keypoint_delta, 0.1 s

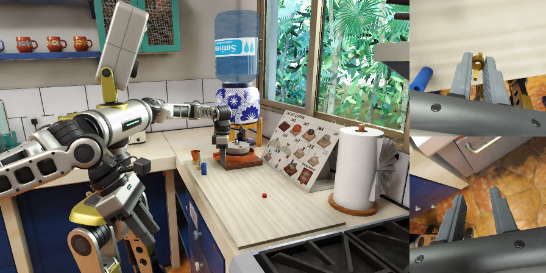R -123 335 484, 50 86 -3, -5 0 -100, 31. L 65 416 1104, 0 100 0, -13 0 -99, 15. Base. Camera 531, -1 27 96, 100 4 0

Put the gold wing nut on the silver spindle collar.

L505493519506500517497500488 B500500500
